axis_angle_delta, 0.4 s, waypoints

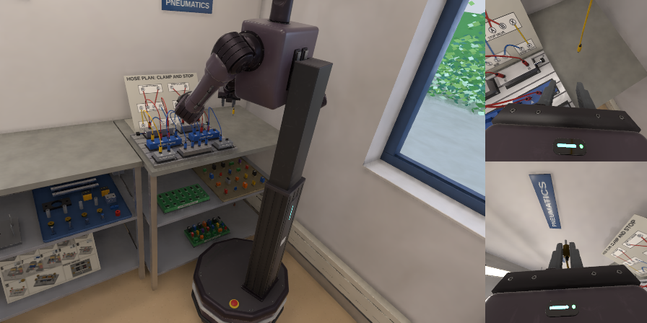R 488 -373 1333, 95 28 14, 17 -6 -98, 13. L 366 -210 1056, 33 -46 -82, -81 -59 0, 40. Base. Camera -481 1031 1612, 43 -75 -51, -82 -56 14

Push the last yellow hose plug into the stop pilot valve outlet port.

right position: 0.5 1.5 2.2; rotation: -0.10 0.45 -0.89 0.1; gripper: 0.0
left position: 0.0 0.0 0.0
base: 0.0 0.0 0.0
